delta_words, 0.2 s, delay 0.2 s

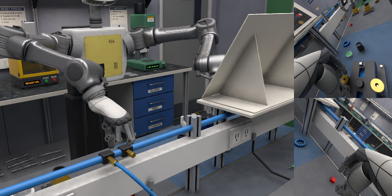R -87 359 769, 0 100 0, 84 0 -54, 32, tips 15 26 134, 26 75 136, 7 75 136, -11 43 71. L 261 415 1141, 0 100 2, 22 -2 97, 29, tips 15 -28 135, 26 -75 135, 7 -73 135, -11 -45 66. Camera 501, 0 27 96, 100 2 0

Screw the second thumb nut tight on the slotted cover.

R right 1 down 1 open 1t500500500m500500500r500500500 L left 2 down 1 away 2 ccw 36 close 1t500500500i500501500m500500500r501502505
